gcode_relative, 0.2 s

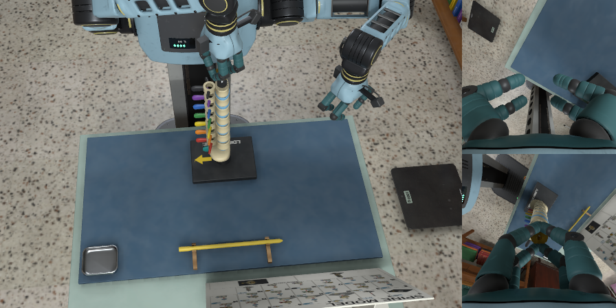R 375 48 375, -2 0 -100, 86 51 -2, 0, tips 20 -1 129, 19 5 130, -19 3 129, -19 -3 130. L 357 347 180, 0 0 -100, 57 -82 0, 35, tips 18 25 110, 19 -25 110, -19 -25 109, -19 25 109. Base. Camera 1106 1 1219, -53 5 -85, 8 100 1

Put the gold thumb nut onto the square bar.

T1 G91 G1 X-0.6 Y0.0 Z-5.7 A0.0 B0.2 C-0.1 S0.0
T2 G91 G1 X0.0 Y0.0 Z0.0 A0.0 B0.0 C0.0 S35.1
